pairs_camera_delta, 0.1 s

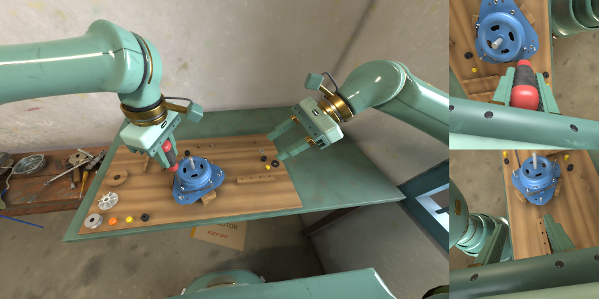R 131 -11 376, -70 53 47, -12 -75 66, 58. L -136 18 362, 0 65 76, -28 73 -63, 29. Base. Camera 524, 0 -66 -75

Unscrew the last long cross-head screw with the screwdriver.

R: position x=+0 y=+0 z=+0 | L: position x=+0 y=+0 z=+0 rotation rx=+0.0 ry=+18.8 rz=+21.6 grip=-29 | base forward=+0 left=+0 turn_left=+0.0
